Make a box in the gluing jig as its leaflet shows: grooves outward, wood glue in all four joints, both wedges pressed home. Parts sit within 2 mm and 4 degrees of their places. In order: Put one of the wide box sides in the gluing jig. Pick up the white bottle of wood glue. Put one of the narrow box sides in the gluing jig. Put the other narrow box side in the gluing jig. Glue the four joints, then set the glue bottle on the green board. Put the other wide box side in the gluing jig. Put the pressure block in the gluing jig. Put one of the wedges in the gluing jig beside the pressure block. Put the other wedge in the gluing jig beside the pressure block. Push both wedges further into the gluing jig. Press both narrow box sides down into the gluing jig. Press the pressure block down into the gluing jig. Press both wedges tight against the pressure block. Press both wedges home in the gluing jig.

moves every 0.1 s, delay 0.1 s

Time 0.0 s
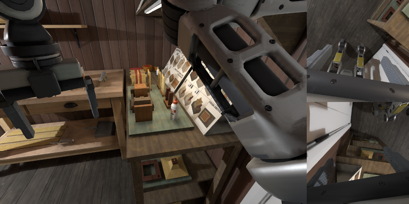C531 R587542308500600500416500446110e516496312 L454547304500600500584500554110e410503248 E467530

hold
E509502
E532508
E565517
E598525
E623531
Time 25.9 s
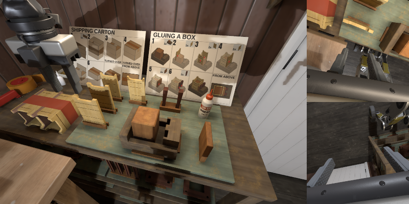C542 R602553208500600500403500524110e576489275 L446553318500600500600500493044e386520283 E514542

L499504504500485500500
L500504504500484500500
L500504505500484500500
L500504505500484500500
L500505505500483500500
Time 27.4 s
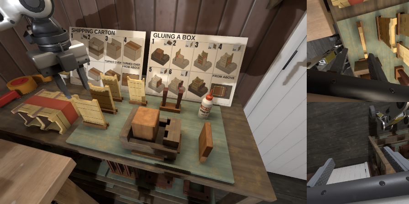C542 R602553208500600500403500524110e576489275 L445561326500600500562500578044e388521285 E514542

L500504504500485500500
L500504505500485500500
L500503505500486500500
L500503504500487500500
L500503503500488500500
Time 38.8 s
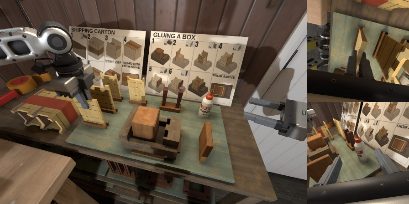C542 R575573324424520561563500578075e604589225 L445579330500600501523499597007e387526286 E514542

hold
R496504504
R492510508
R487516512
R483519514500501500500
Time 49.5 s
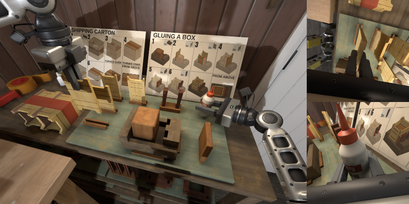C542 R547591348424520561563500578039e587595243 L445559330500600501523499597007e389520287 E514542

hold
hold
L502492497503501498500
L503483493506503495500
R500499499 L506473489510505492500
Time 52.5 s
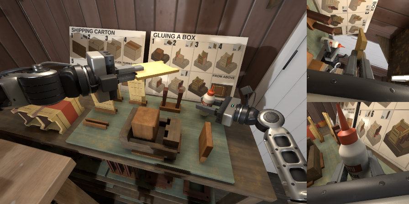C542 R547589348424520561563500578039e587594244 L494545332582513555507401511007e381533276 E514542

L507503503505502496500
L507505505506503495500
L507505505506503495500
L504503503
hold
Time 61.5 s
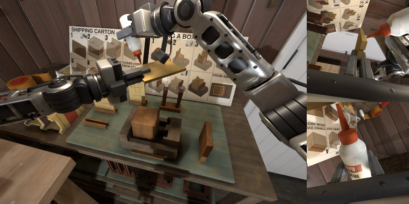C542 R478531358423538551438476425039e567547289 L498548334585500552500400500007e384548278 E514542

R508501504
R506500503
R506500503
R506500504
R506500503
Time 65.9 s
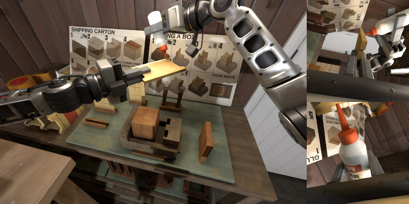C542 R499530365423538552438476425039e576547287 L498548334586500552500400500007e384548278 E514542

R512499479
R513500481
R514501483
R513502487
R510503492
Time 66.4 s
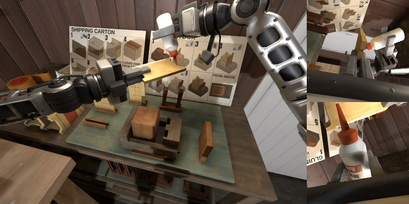C542 R506530354423538552438476425039e585552283 L498548334586500552500400500007e384548278 E514542

R505502496
hold
hold
hold
R497500500500500500506e501497500
R495500499
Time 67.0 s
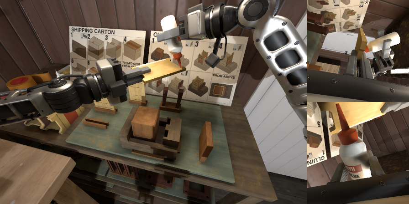C542 R508530353423538551438476425039e588553281 L498548334585500552500400500007e384548278 E514542

R495500498
R495500497
R495500497
R495500497
R494499496
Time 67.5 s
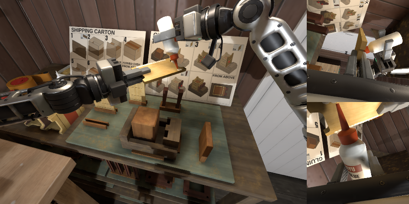C542 R505531352423538551438476425039e587553281 L498548334585500552500400500007e384548278 E514542

R494499496
R495500496
R495500497
R495500497
R495499497
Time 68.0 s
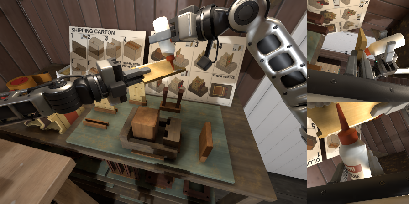C542 R502531350423538551438476425039e586553282 L498548334585500552500400500007e384548278 E514542

R495499497
R495500497
R495500497
R495500497
R495500497
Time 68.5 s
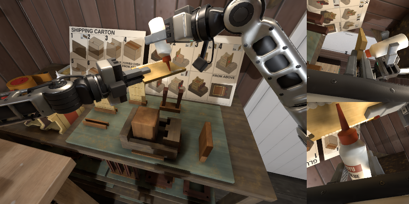C542 R499531348423538551438476425039e585553282 L498548334585500552500400500007e384548278 E514542

R495500496
R494500496
R494500497
R495500497
R495499497
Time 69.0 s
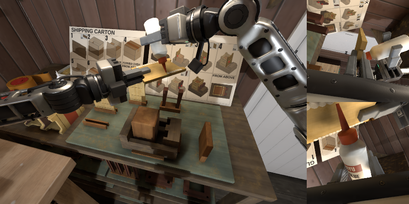C542 R496531347423538551438476425039e584554283 L498548334585500552500400500007e384548278 E514542

R495499497
R495500497
R495500497
R495500496
R495499496
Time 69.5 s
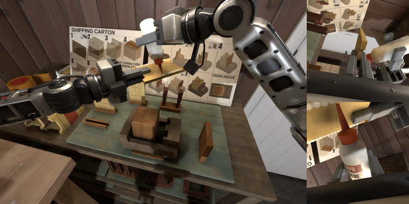C542 R494531345423538551438476425039e583554283 L498548334585500552500400500007e384548278 E514542

R495500497
R495500497
R495500497
R495500497
R495499497
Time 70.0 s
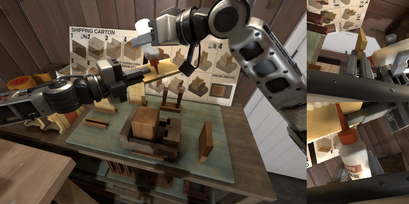C542 R491531343423538551438476425039e582554284 L498548334585500552500400500007e384548278 E514542

R495499497
R495500496
R495500496
R494500496
R494499497
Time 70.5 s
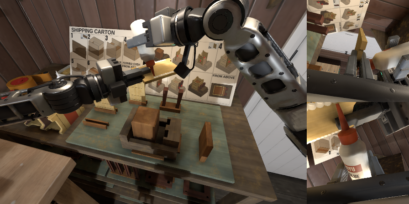C542 R488531342423538551438476425039e580554284 L498548334585500552500400500007e384548278 E514542

R495499497
R496500497
R496500497
hold
hold
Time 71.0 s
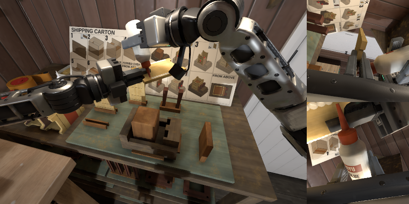C542 R485531340423538551438476425039e579553285 L498548334585500552500400500007e384548278 E514542

hold
R500500500500500501508
hold
hold
R500499500
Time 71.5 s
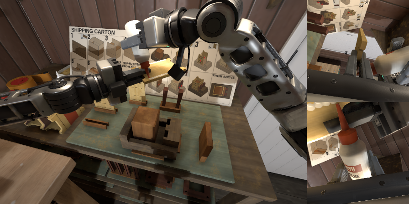C542 R485531340423537551438476425039e579554285 L498548334585500552500400500007e384548278 E514542

hold
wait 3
R505496505497501502500
R511491510493503504500
R517487515490505507500
R521485518488506509500
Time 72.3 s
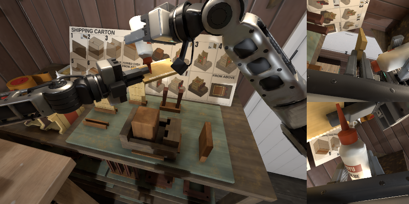C542 R488528343423537551438468429039e579553285 L498548334585500552500400500007e384548278 E514542

R522487516487506510500
R521491511486507510500
R519496506486507510500
R517499502487507510500
R515501500487507510500
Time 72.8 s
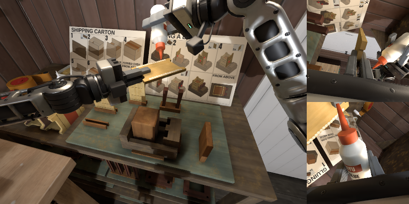C542 R499524349422536551438440449039e581552285 L498548334585500552500400500007e384548278 E514542

R514502498486506511500
R514504497486506511500
R513504496487507510500
R512505495487507510500
R512505495487506510500
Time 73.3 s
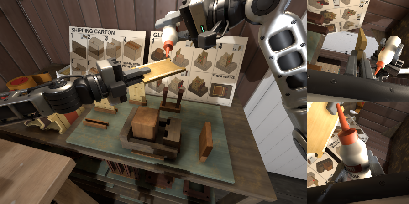C542 R507525348422534552448419475039e585557281 L498548334585500552500400500007e384548278 E514542

R512506495486506510500
R512505495486506511500
R513506495487506511500e509509491
R513506496487506510500
R514506497486506510500
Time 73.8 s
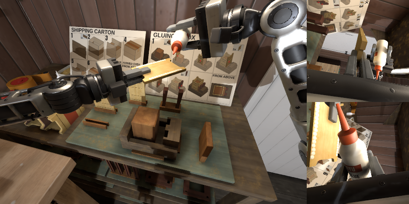C542 R514529345421532553464407503039e588562277 L498548334586500552500400500007e384548278 E514542

R514506497486506511500
R516507499487506511500
R517507500487506510500
R517507499486506510500
R517508499486505511500
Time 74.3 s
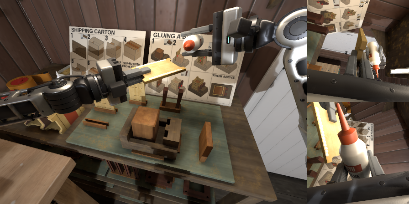C542 R522532344421530554485406530039e592567272 L498548334585500552500400500007e384548278 E514542

R518509500486505511500
R519510501486506511500
R520511501487506510500
R520511501487506510500
R519511501486506511500
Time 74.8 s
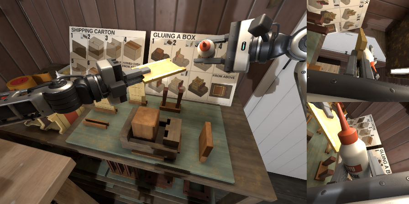C542 R533538344421528555508417554039e595572267 L498548334585500552500400500007e384548278 E514542

R519511502487505510500
R516509501489504508500
R512506501492503506500
R506503501496502503500
hold
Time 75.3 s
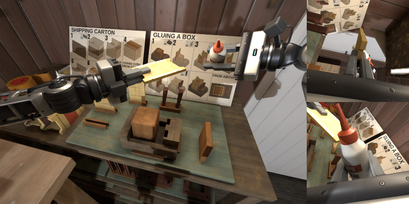C542 R541542345421527555525432569039e597575262 L498548334585500552500400500007e384548278 E514542

hold
hold
L499498499500501504500
L498496498499503507500
L497495497499504509500e496475501
L497495497499503509500
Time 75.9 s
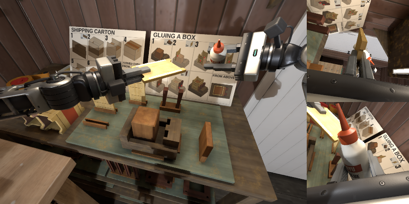C542 R541543345422527556525432569039e597575262 L498547334586505550505400501007e384543279 E514542

L497495497499503509500
L497495498499503509500
L496495498498504510500
L497495497498504510500
L497495496499505511500
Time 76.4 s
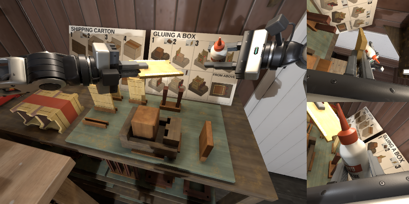C542 R541541345422527556525432569039e597575263 L496544333587522544523403503007e382530278 E514542

L496496495498506513500
L496495494498506516500e504494506
Re500498498 L496495493498507517500
L495496493497507517500e507491512
L495497493497507517500
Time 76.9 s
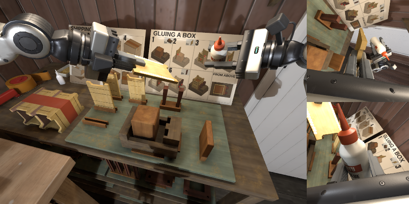C542 R541542345422527556525432569039e597575262 L494542330582546534548412503007e384525280 E514542

L495501494497507517500
L496500495498507517500
L497502494498506518500
L497502494498506517500
L496502494497507517500e517483514
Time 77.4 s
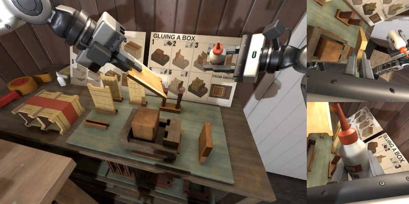C542 R541544345422527556525432569039e597576262 L491544326566572521574433499007e390522289 E514542

L496503494497507517500
L496503494498506517500
L496502494498506517500
L496502494498507518500
L496503494497507518500
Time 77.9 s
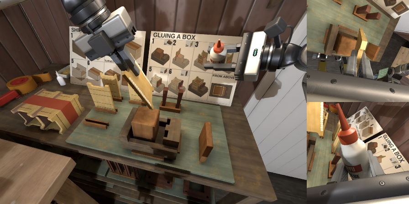C542 R541542345422527556525432569039e597575262 L489544323544589511590457492007e400512296 E514542

L496503494497506517500
L496503494498506517500e523483508
L496503494498507517500
L497503495498506514500e520486505
L498502496498504510500
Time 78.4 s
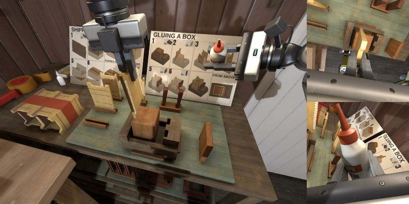C542 R541542345422527556525432569039e597575262 L487545320510599502598491480007e412504302 E514542

L499501498499502505500
hold
hold
hold
L499503500
L498507500500500501500
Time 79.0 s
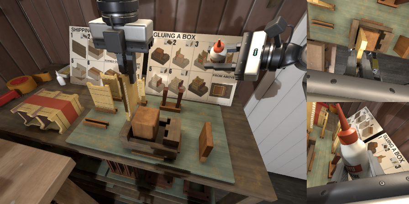C542 R541542345422527556525432569039e597575262 L486546319501600500597499476007e416501303 E514542

L499511500
L500512500
L500512500
L500512500
L500512500
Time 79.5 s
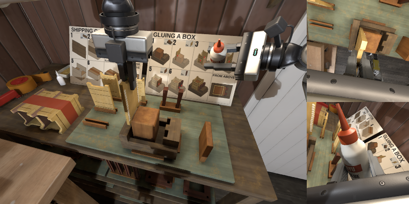C542 R541542345422527556525432569039e597575262 L486551319500600500597500476007e416504304 E514542

L500512500
L500512500
L500512500
L500512500
L500512500
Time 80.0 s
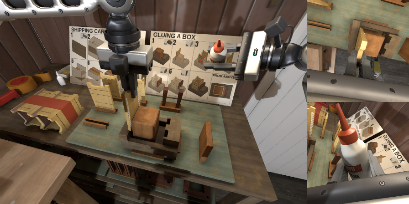C542 R541542345422527556525432569039e597575262 L486558319500600500597500476007e415507305 E514542

L499512500
L499511499
L500507500
L500502500
hold
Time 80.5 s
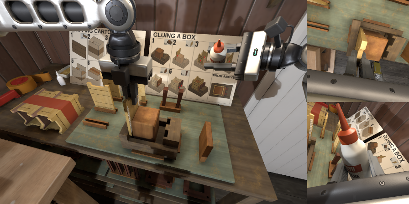C542 R541542345422527556525432569039e597575262 L486564319500600500597500476007e415509306 E514542

hold
L500502500
L500504500
L500507500
L500508500e500500500
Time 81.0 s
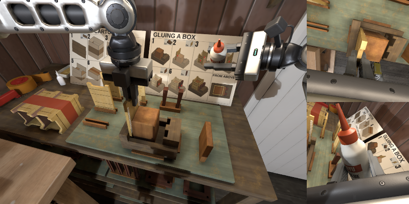C542 R541542345422527556525432569039e597575262 L486565319500600500597500476007e415510306 E514542

L500508500
L500508500
L500509500
L500509500
L500507500
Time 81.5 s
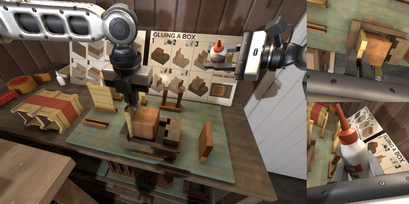C542 R541542345422527556525432569039e597575262 L486570319500600500597500476007e415511307 E514542

L500505500
L500503500
hold
hold
hold
L500500500500500500528
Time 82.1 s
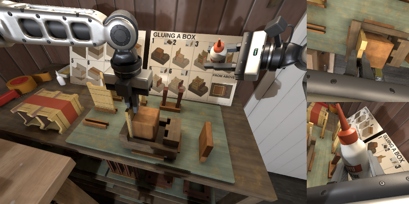C542 R541542345422527556525432569039e597575262 L486572319500600500597500476007e415512307 E514542

hold
hold
hold
hold
hold
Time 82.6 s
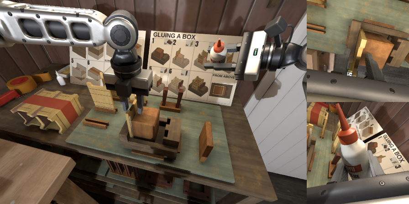C542 R541542345422527556525432569039e597575262 L486572319500600500597500476035e415512307 E514542

L500490499
L500478499
L500469501500498500500
L500466503500495500500
L500475507500489500500e502487496
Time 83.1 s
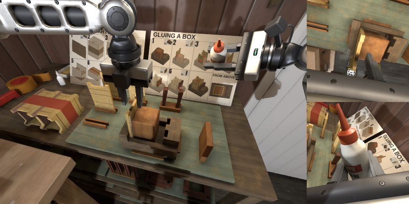C542 R541542345422527556525432569039e597575262 L486564319500600500597500478035e415509306 E514542

L499487510500484500500
L499495512500483500500
L499497513500483500500
L499497514500482500500
L499498513500482500500
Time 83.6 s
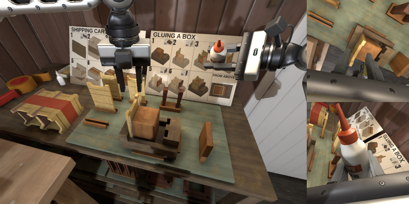C542 R541542345422527556525432569039e597575262 L485556324500600500600500504035e416505305 E514542

L499499512500483500500
L499499512500483500500
L499499513500482500500e503496500
L499500513501482500500
L499501513501483500500
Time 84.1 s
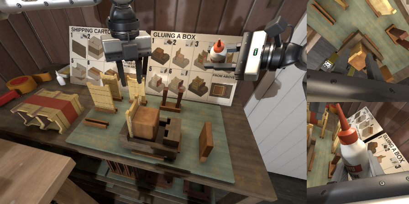C542 R541542345422527556525432569039e597575262 L485555331500600500593500538035e418504305 E514542

L499501514500483500500
L499502515500483500500
L499503516500483500500
L499504518500482500500
L499505519500482500500
